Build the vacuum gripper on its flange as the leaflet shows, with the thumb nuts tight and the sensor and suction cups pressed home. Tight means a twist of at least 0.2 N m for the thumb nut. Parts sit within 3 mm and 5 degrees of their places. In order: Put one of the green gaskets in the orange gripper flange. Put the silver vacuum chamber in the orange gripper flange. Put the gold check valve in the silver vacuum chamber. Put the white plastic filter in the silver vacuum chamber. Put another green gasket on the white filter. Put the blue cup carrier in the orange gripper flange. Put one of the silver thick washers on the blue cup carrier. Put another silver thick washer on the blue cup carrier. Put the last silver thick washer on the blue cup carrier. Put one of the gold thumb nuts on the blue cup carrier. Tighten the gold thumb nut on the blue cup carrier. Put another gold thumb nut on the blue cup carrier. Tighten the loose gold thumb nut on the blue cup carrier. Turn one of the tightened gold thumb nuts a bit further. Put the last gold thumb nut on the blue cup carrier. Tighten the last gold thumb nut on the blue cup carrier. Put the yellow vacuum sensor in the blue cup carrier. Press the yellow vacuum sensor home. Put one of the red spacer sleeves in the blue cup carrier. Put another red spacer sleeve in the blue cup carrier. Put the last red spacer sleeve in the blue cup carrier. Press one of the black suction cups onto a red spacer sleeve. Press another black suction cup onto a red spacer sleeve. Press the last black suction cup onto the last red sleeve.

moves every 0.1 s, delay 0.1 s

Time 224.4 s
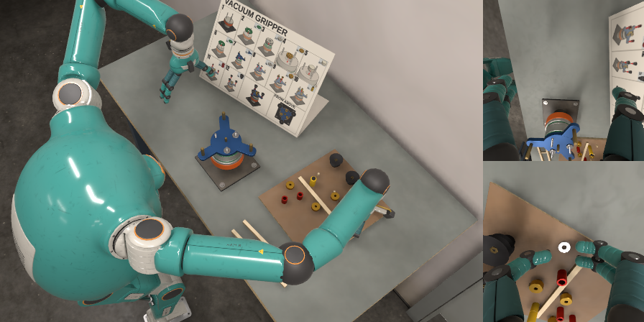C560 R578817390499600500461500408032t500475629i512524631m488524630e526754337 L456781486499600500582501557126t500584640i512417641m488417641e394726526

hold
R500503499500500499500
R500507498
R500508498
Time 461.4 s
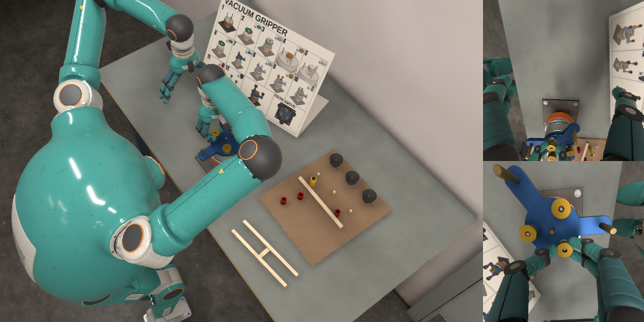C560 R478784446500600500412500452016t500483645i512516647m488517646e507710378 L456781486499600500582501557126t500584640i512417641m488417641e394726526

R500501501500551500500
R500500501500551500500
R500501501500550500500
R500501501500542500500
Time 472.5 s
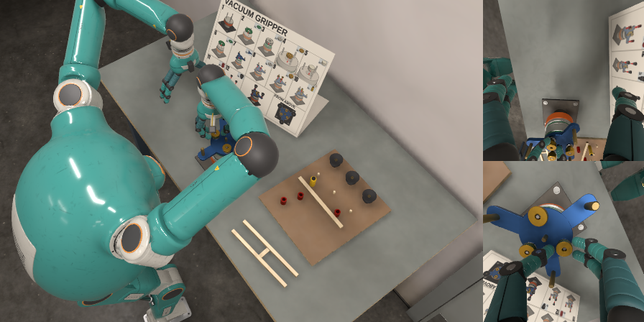C560 R478784446500600500400500496027t500477645i512521647m488522647e505707378 L456781486499600500582501557126t500584640i512417641m488417641e393726526

R500495500i500501500
R500496500500498500500
R500497500500487500500
R500499501500473500500
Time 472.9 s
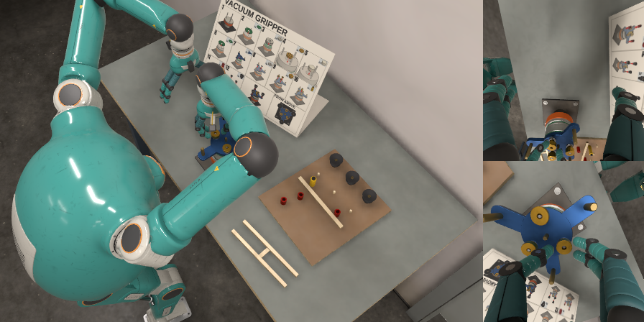C560 R478783446500600500400500493029t500476645i512522647m488522647e504706378 L456781486499600500582501557126t500584640i512417641m488417641e393726526

R500500501500460500500
R500500500500452500500
R500500500500447500500e508513501
R499500500500447500500
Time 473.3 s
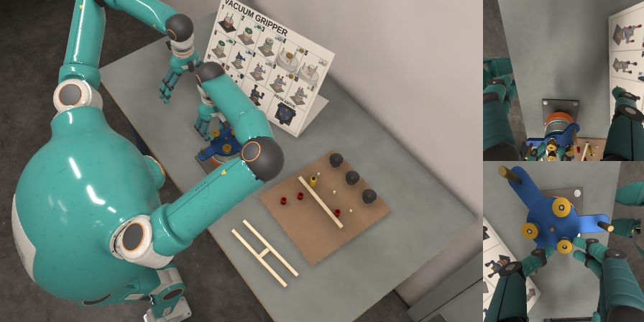C560 R478782446500600500423500436029t500476645i512522647m488522647e508711378 L456781486499600500582501557126t500584640i512417641m488417641e393726526

R499500501500447500500
R499500501500446500500
R500501500500446500500e506512502
R499501500500446500500
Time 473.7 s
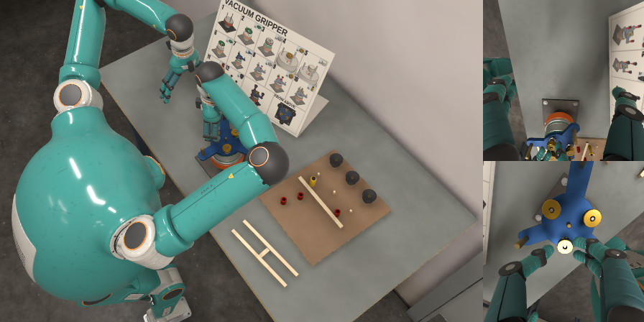C560 R478782446500600500492500400029t500476645i512522647m488522647e511717379 L456781486499600500582501557126t500584640i512417641m488417641e393726526

R499500500500447500500
R499500500500446500500
R500500499500447500500
R499501499500446500500e504510501
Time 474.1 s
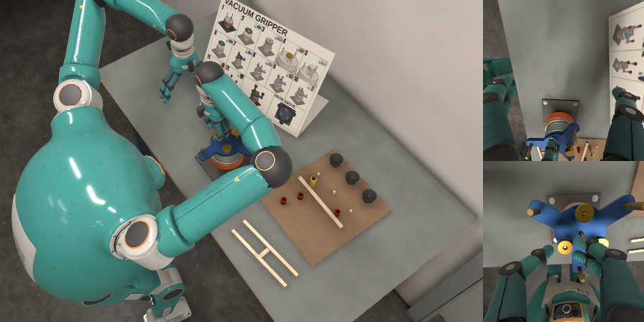C560 R477782446500600500566500425029t500476645i512522647m488522647e513723380 L456781486499600500582501557126t500584640i512417641m488417641e393726526

R499500499500446500500
R500500500500447500500
R501500499500446501500
R500500499500446501500
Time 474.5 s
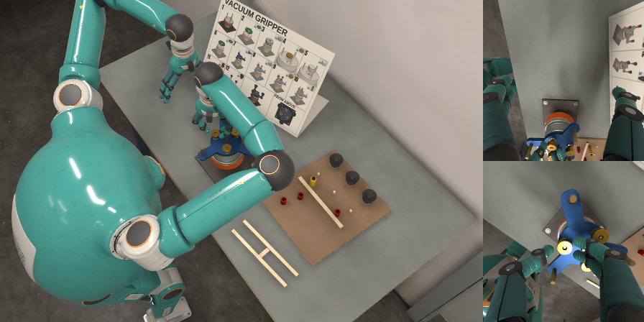C560 R477783445500600500600500495029t500476645i512522647m488522647e515728381 L456781486499600500582501557126t500584640i512417641m488417641e393726526

R500500499500446500500e502509502
R500500500500447500500
R500500500500446500500
R501501500500447500500
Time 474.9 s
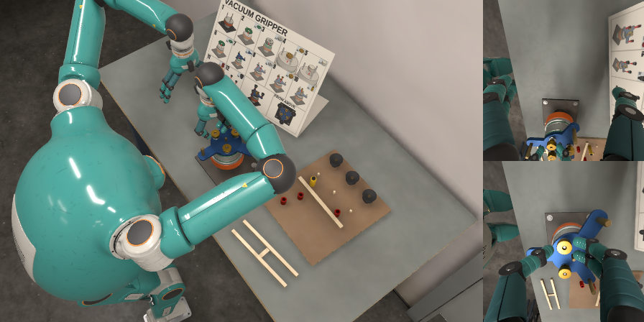C560 R478782445500600500574501568029t500476645i512522647m488522647e516732382 L456781486499600500582501557126t500584640i512417641m488417641e393726526

R501500500500446500500e502508501
R501500499500448500500
R501500500500455500500
R501500500500466500500
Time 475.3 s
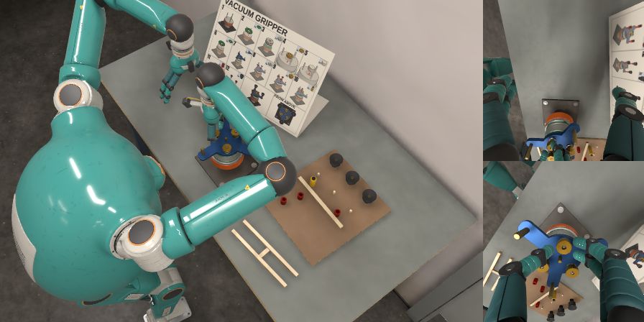C560 R478782445500600500505500600029t500476645i512522647m488522647e517737383 L456781486499600500582501557126t500584640i512417641m488417641e393726526

R500502500500481500500
R499504500500493500500
R500505500
R500504500
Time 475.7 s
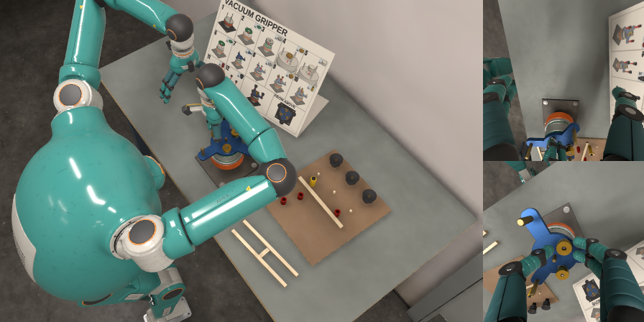C560 R478783445500600500480500598029t500476645i512522647m488522647e517739383 L456781486499600500582501557126t500584640i512417641m488417641e393726526

hold
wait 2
Rt500504500i500495500m500495500
hold
Rt500504500i500495500m500495500
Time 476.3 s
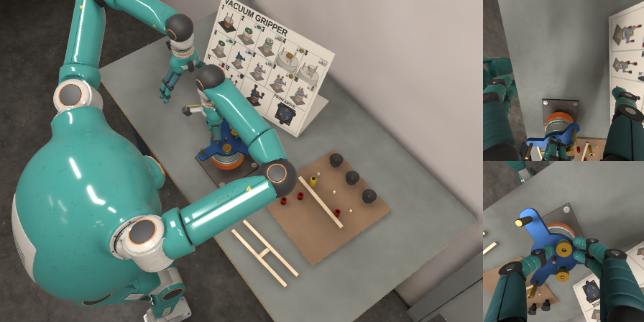C560 R478784445500600500480500598028t500477645i512522647m488522647e518740383 L456781486499600500582501557126t500584640i512417641m488417641e393726526

Rt500504500i500495500m500495500
Rt500499500i500495500m500495500
Rt500499500i500499500m500498500
Rt500505498i500496498m500497498
R500501500t500511496i500493497m500494497
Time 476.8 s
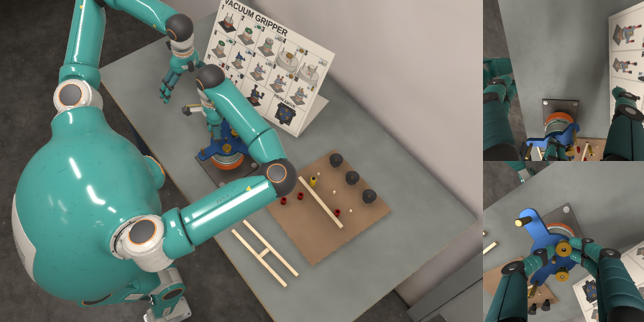C560 R478784445500600500481500598020t500479646i512517647m488516647e518740383 L456781486499600500582501557126t500584640i512417641m488417641e393726526

Rt500515495i500490496m500491496
hold
R500500500500507500500t500512496
R500500500500520500500
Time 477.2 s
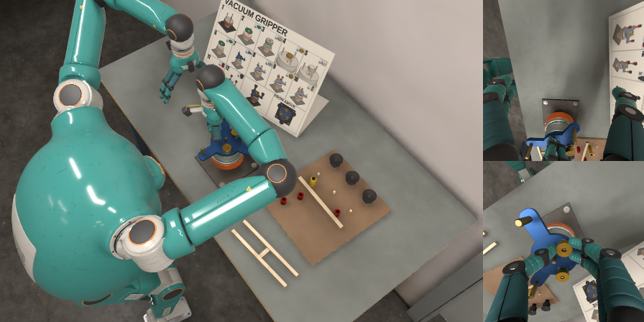C560 R478784445500600500482500598017t500482645i512516646m488516646e518740383 L456781486499600500582501557126t500584640i512417641m488417641e393726526

R500500500500534500500
R499500500500545500500e499490498
R499500501500551500500
R499500501500554500500
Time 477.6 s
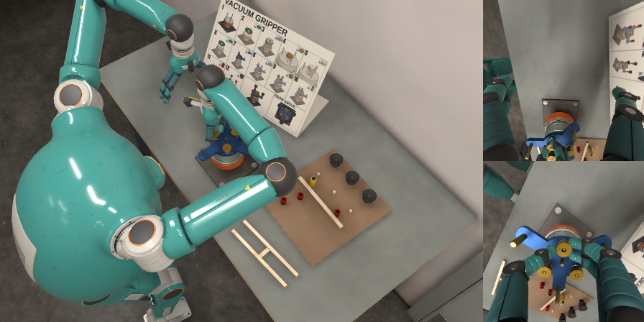C560 R478785445500600500535500594017t500482645i512516646m488516646e517737383 L456781486499600500582501557126t500584640i512417641m488417641e394726526

R499500501500554500500
R499500501500553500500e497488497
R499500501500554500500 Le499499500
R499500501500554500500e497488498
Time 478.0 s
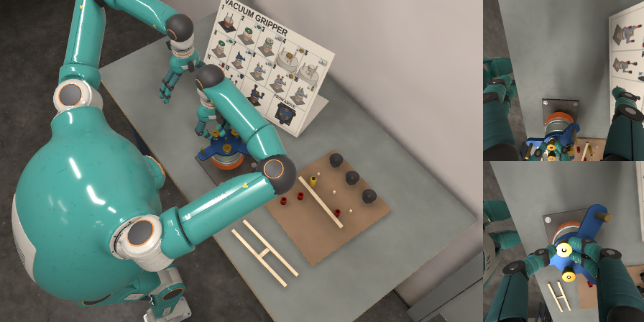C560 R478784445500600499587500550017t500482645i512516646m488516646e517733382 L456781486499600500582501557126t500584640i512417641m488417641e393726526

R500501501500554500500
R500500501500554500500
R500500501500554500500e497488498
R500500501500553500500
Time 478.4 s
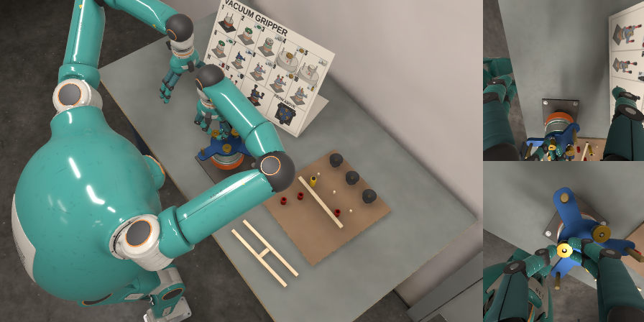C560 R477785445499600500592500462016t500482645i512515646m488516646e515729381 L456781486499600500582501557126t500584640i512417641m488417641e393725526

R500500501500553500500
R500500501500553500500
R500500501500554500500e495486498
R500500500500554500500 Le500501500
